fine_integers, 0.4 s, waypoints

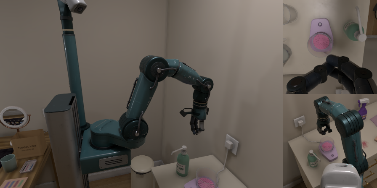R 465 -86 328, 0 0 -100, 0 100 0, 0, tips 0 -1 120, 10 2 122, -10 2 122. Camera 56 -636 718, 25 92 -31, 97 -26 -1
46491,-8573,32760,-3,-31394,64,0,0,-81,12016,967,197,12162,-967,197,12162

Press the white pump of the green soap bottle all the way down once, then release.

46179,1444,24718,-1,-31400,3,0,0,1089,11331,967,-705,11693,-967,-705,11693
